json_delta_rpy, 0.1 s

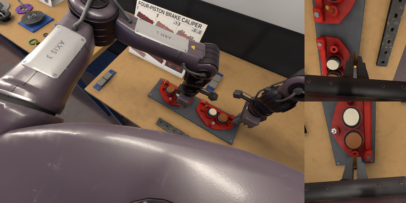R 356 -335 105, 0 0 -100, 92 -38 0, 7. L 390 -87 109, -1 0 -100, -92 38 1, 7. Base. Camera 116 8 660, 42 8 -90, 19 -98 0

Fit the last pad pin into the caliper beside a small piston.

{"right": {"grip": 0.00}, "left": {"position": {"x": 13.3, "y": -6.6, "z": -1.0}, "grip": 0.00}}
